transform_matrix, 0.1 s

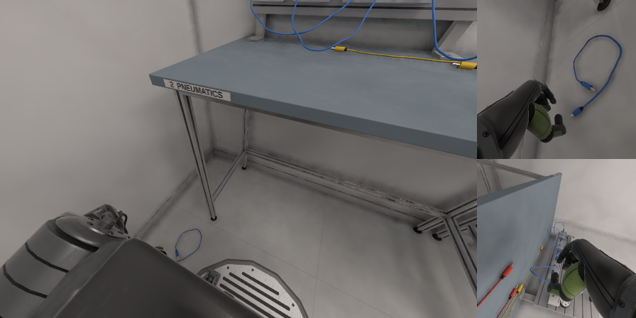R 473 -270 973, 91 7 -42, -4 100 8, 11, tips 17 29 106, 17 65 108, 6 43 74, -10 40 66, -21 39 59. L 89 468 76, -17 25 -95, -83 -56 0, 13, tips 17 -27 107, 17 -67 108, 6 -43 74, -10 -41 66, -21 -39 60. Base. Head 26 46. Camera 92 35 976, 63 30 -72, 43 -90 0
right matrix: -0.422 -0.039 0.906 0.473 0.056 0.996 0.069 -0.270 -0.905 0.080 -0.418 0.973; gripper: 0.011; thumb: 0.017 0.029 0.106; index: 0.017 0.065 0.108; middle: 0.006 0.043 0.074; ring: -0.010 0.040 0.066; little: -0.021 0.039 0.059
left matrix: 0.534 -0.828 -0.168 0.089 -0.788 -0.560 0.254 0.468 -0.305 -0.003 -0.952 0.076; gripper: 0.013; thumb: 0.017 -0.027 0.107; index: 0.017 -0.067 0.108; middle: 0.006 -0.043 0.074; ring: -0.010 -0.041 0.066; little: -0.021 -0.039 0.060
base: 0.000 0.000 0.000
head: 0.450 0.798

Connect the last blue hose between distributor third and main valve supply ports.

right matrix: -0.423 -0.039 0.905 0.473 0.056 0.996 0.069 -0.270 -0.904 0.080 -0.420 0.972; middle: 0.006 0.044 0.074
left matrix: 0.534 -0.828 -0.170 0.088 -0.789 -0.560 0.254 0.468 -0.305 -0.002 -0.952 0.063; thumb: 0.017 -0.027 0.106; middle: 0.006 -0.043 0.075; ring: -0.010 -0.040 0.065
